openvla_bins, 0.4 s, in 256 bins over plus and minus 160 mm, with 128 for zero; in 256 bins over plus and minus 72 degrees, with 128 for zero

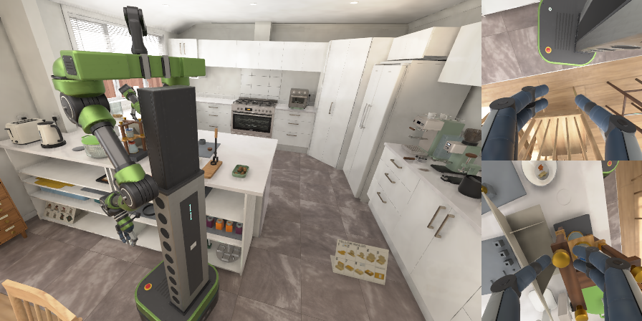R -833 -345 1647, -5 90 43, -44 36 -82, 33, tips 0 -25 145, 12 25 147, -12 25 146. L -562 409 1016, -4 90 43, 86 25 -44, 40, tips 0 29 145, 12 -28 146, -12 -28 146. Base. Camera 1675, 4 -90 -44

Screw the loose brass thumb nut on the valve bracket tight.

128 128 128 131 62 96 47 128 133 128 128 123 128 128 123 128 128 128 128 128 128 128 81 128 128 128 128 128 128 128 128 128 128 128 128
